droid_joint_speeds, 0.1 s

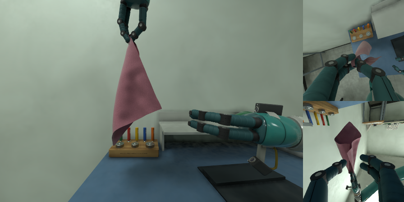R joints 23 60 -23 120 -30 24 4, 431 -105 1069, 37 92 11, -93 38 0, 31, tips 0 -25 145, 12 23 147, -12 23 147. L joints 144 34 -102 54 -64 100 -65, 530 71 1313, 31 22 -93, -27 -91 -31, 0, tips 0 5 145, 12 -3 147, -12 0 147. Torso joints 480. Base. Head 0 0. Camera 198 0 1108, 100 0 0, 0 -100 0

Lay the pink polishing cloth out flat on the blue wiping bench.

[0.55, -0.04, -0.27, -0.41, 0.06, 0.39, 0.22, 0.76, 0.000, 0.000, 0.000, 0.000, 0.000, 0.000, 0.000, 0.000, 0.000, 0.00, 0.00, 0.00, 0.01, 0.00, 0.00, 0.00, 1.00, 0.000, 0.000, 0.000, 0.000, 0.000, 0.000, 0.000, 0.000, 0.000, 0.000, 0.000, 0.000, 0.00, 0.00, 0.00]
